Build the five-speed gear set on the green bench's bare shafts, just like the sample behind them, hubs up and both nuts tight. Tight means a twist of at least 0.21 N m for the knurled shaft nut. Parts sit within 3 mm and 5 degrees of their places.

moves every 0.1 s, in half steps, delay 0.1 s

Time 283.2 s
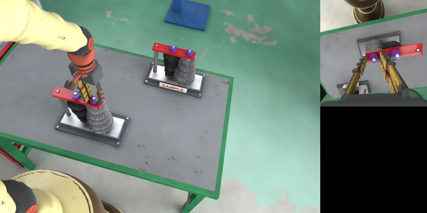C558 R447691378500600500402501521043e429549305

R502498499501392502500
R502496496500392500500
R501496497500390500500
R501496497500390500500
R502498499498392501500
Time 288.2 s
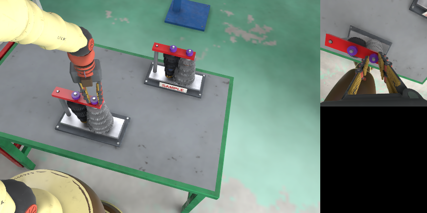C558 R447692378500600500599500513030e429549304

R504496495499516498513
R504496495499510498500
hold
hold
hold
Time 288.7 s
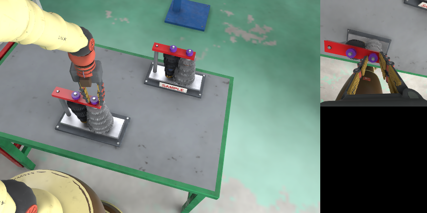C558 R448691377500600500600500501042e429549304

hold
hold
hold
hold
R503498498500466500500
R503498498501430502500
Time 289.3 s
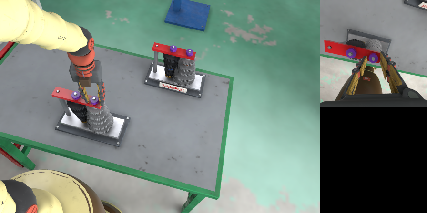C558 R447691378501600500600499501043e429549305

R501498497501408502500
R501496497500398500500
R501496497498392501500
R501496497498392501500
R502498496500392500500
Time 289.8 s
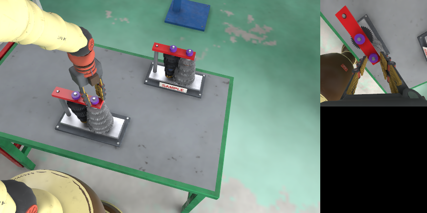C558 R447691378500600500565500576043e429549305

R502498496500392500500
R502496496498392501500
R502496499498392501500
R502498499499392503500
R502498499501392502500
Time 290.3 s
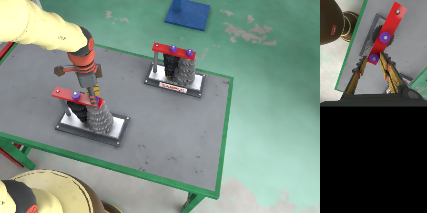C558 R448691378501600500468500595043e429549305

R502496496500394500500
R502496496500394500500
R501496497498392501500
R501498497498392501500
R502498499500392500500
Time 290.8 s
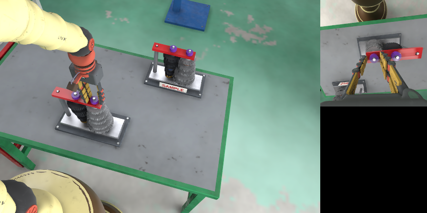C558 R447691378500600500401500512043e429549305

R502498499501392502500
R501496497501392502500
R502496496500392500500
R502496496500392500500
R501498497498392501500
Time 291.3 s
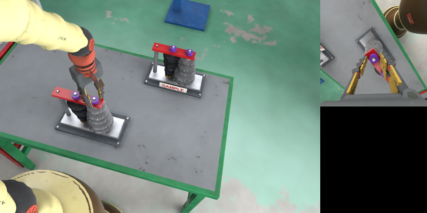C558 R448691378500600500439500421043e429549305

R502498499500392500500
R502498499500392500500
R501496497500392500500
R501496497498394501460
R502496496498404501460
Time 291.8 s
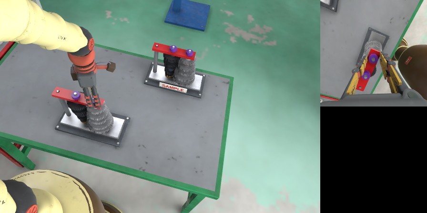C558 R447691378501600500536500407043e429549305

R502498496501420502460
R501498497501454502500
R501496497500484500460
R502496499500498500465
hold
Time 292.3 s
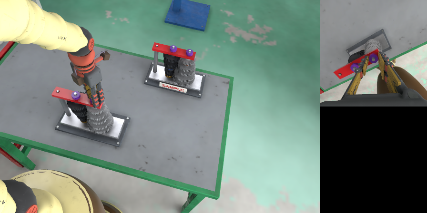C558 R447692378500600500575500434031e429549305

hold
hold
R504496495500534500500
R504496495502568499500
R504496495502588499500
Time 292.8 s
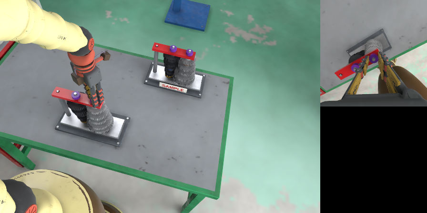C558 R447692378500600500569500427030e429549305

R504496495500598500500
R504496495500602500500
R504496495499604498500
R504496495499604498500
R504496495500604500500
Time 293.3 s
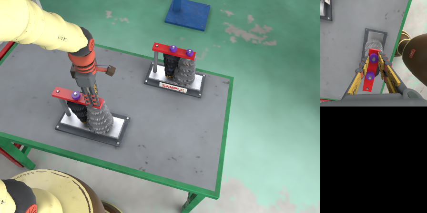C558 R447692378500600500486500401030e429549305

R504496495500604500500
R504496495499604498500
R502496496499604498500
R502496496499604498500
R502496496502604499500
